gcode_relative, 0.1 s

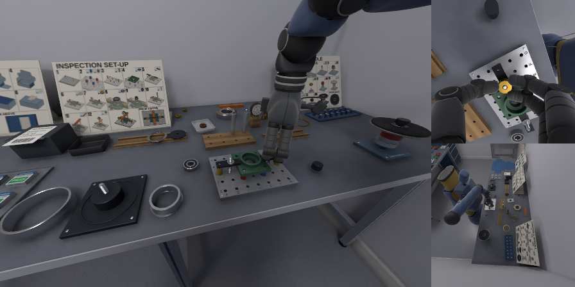R 459 -184 61, 0 0 -100, -93 36 0, 14, tips 0 -19 158, 15 18 160, -15 18 160. Base. Head -3 34. Camera 141 -9 316, 83 -4 -56, -5 -100 0

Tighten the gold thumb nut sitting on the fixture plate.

G91 G1 X-0.4 Y-0.6 Z-0.1 A0.1 B0.0 C-10.3 S0.1
